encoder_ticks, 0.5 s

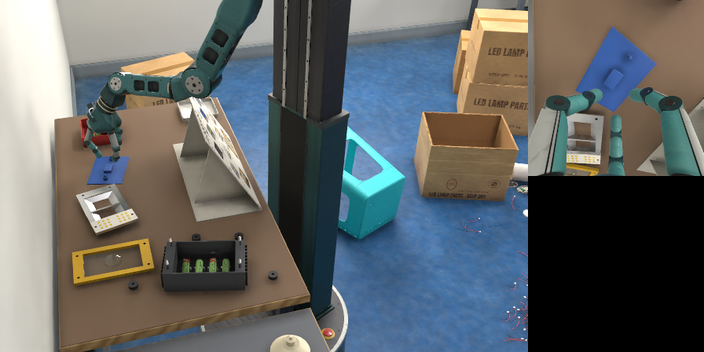R joints 62 20 63 24 -50 142, 334 -395 76, 0 1 -100, -84 55 1, 47, tips 0 -32 152, 27 16 153, -28 16 153. Torso joints 844. Base. Camera 988 1107 1117, -53 -62 -58, -76 65 0
2749,2281,2766,2320,1477,3665,47,0,-32,152,27,16,153,-28,16,153,844,0,0,2048

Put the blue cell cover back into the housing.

2751,2313,2681,2295,1552,3704,47,0,-32,152,28,15,153,-28,16,153,844,0,0,2048
